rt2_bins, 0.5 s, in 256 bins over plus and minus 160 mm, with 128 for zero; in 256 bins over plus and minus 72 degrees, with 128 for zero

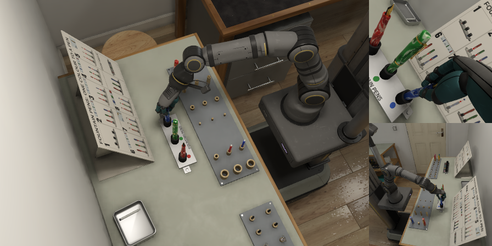R 560 -93 964, -1 -2 -100, 96 28 -1, 4, tips 13 32 104, 19 47 106, 4 49 105. Base. Camera 776 476 2148, -19 -39 -90, -92 38 3

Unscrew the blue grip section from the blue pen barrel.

0 128 128 128 128 128 198 255 128 128 128 128 128 128 128 128 128 128 128 128
